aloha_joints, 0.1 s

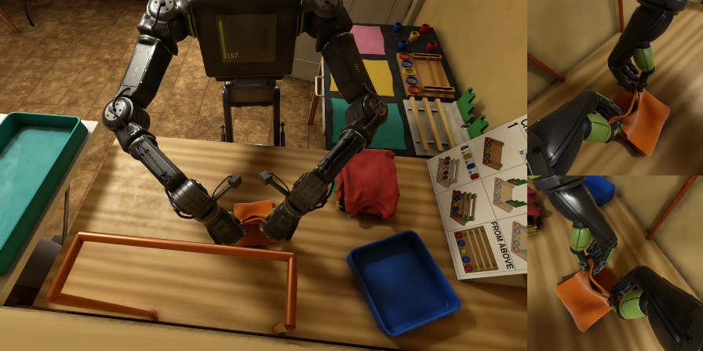R joints 69 22 -75 67 82 -68 18, 546 -50 82, -45 12 -88, 81 48 -34, 0, tips 18 45 122, 20 60 126, 3 57 125, -12 52 121, -28 54 109. L joints 66 21 -69 69 77 -71 20, 540 44 81, -45 -12 -88, -80 48 35, 0, tips 20 -46 122, 27 -60 127, 4 -52 124, -13 -50 122, -27 -52 109. Torso joints 443. Base. Camera 825 11 812, -52 3 -86, 5 100 0
[1.151, 0.372, -1.209, 1.201, 1.347, -1.241, 0.345, 0.00, 0.020, -0.046, 0.122, 0.027, -0.060, 0.127, 0.004, -0.052, 0.124, -0.013, -0.050, 0.122, -0.027, -0.052, 0.109, 1.206, 0.390, -1.301, 1.175, 1.433, -1.186, 0.323, 0.00, 0.018, 0.045, 0.122, 0.020, 0.060, 0.126, 0.003, 0.057, 0.125, -0.012, 0.052, 0.121, -0.028, 0.054, 0.109, 0.443, 0.000, 0.000, 0.000]

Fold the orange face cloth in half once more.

[1.151, 0.320, -1.202, 1.075, 1.373, -1.244, 0.271, 0.00, 0.019, -0.069, 0.110, 0.020, -0.039, 0.118, 0.004, -0.048, 0.121, -0.013, -0.050, 0.122, -0.027, -0.052, 0.109, 1.205, 0.333, -1.290, 1.035, 1.467, -1.201, 0.237, 0.00, 0.019, 0.067, 0.110, 0.020, 0.041, 0.118, 0.004, 0.050, 0.121, -0.012, 0.052, 0.121, -0.028, 0.054, 0.109, 0.443, 0.000, 0.000, 0.000]
